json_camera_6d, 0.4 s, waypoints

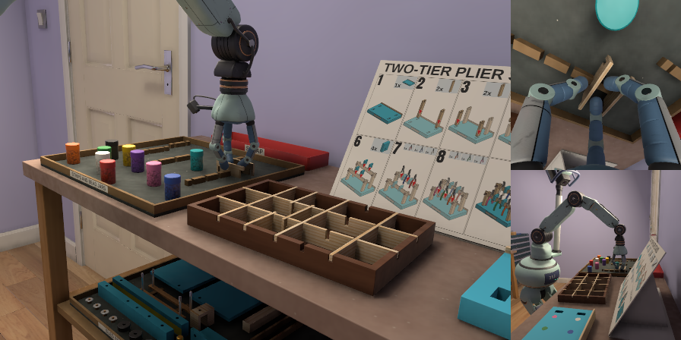R -51 -18 998, -4 96 26, 68 -17 71, 25, tips 0 -20 147, 17 10 147, -17 10 147. Base. Camera 280, 4 -96 -26
{"arm": {"position": [-0.051, -0.018, 0.998], "rotation": [-0.733, -0.204, 0.649, 0.679, -0.165, 0.715], "gripper": 0.025, "thumb": [0.000, -0.020, 0.147], "index": [0.017, 0.010, 0.147], "middle": [-0.017, 0.010, 0.147]}, "base": [0.000, 0.000, 0.000]}

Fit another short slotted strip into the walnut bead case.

{"arm": {"position": [-0.052, -0.016, 0.998], "rotation": [-0.733, -0.204, 0.649, 0.680, -0.166, 0.715], "gripper": 0.017, "thumb": [0.000, -0.014, 0.147], "index": [0.013, 0.007, 0.147], "middle": [-0.014, 0.007, 0.147]}, "base": [0.000, 0.000, 0.000]}
